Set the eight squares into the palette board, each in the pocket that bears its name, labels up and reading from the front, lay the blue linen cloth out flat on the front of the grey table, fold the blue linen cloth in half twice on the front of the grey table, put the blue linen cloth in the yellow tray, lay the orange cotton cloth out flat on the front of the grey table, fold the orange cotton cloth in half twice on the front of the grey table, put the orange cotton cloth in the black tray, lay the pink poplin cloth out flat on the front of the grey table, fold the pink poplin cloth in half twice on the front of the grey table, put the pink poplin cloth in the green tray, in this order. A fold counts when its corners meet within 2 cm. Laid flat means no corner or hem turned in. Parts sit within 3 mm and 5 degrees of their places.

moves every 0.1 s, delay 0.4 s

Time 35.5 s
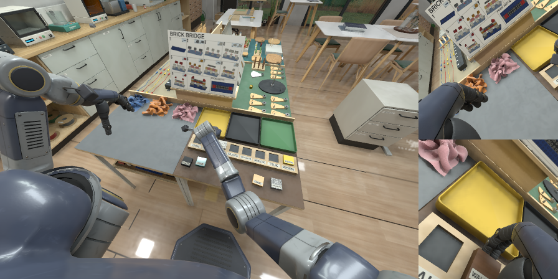C551 R502656368503600500527499596047t515516624i524578625m506578625r490543556l478541551e527617272 L424586337500600500474500403096t515512623i521394624m504394625r487393622l472396602e389596274 E515551

hold
Rt500497500r500500502l501499503
Rt500499500r500500502l500500502
R500496499r500500502
R500489498t500501500r500500502
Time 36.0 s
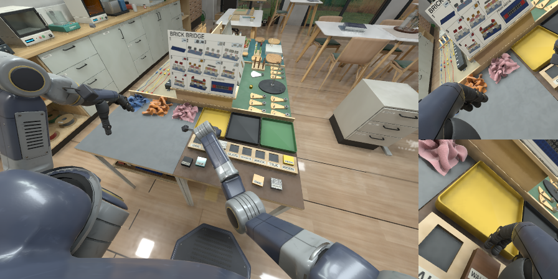C551 R502656368503600500527499596069t515504624i524589626m507587625r490540561l478540556e527617272 L424586337500600500474500403096t515512623i521394624m504394625r487393622l472396602e389596274 E515551

R496480495t500503500r500500502
R488476488t500504500
R480480481
R473490474500501501500
R470497469
